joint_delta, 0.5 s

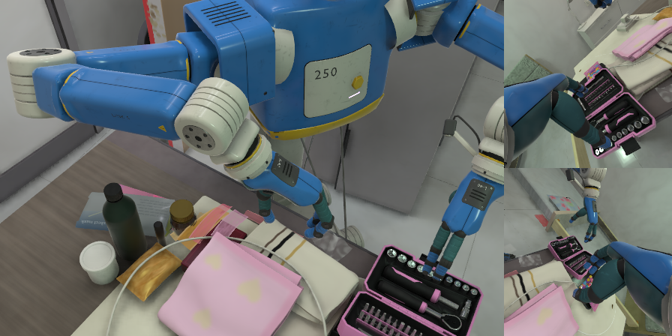R joints 4 102 19 124 120 -65 -12, 420 -275 248, 0 -1 -100, 64 77 0, 47, tips 15 16 124, 22 78 125, 4 78 125. L joints 69 44 -51 112 73 -69 22, 513 -36 155, 0 -6 -100, -55 84 -5, 96, tips 15 12 123, 21 -106 124, 4 -106 125. Torso joints 495. Base. Camera 772 -506 837, -60 28 -75, 43 90 0

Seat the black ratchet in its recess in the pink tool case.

R500500500500500500500499t500500500i500501500m500500500 L500516511518513491504500t500500500i500500500m500500500 B500500500
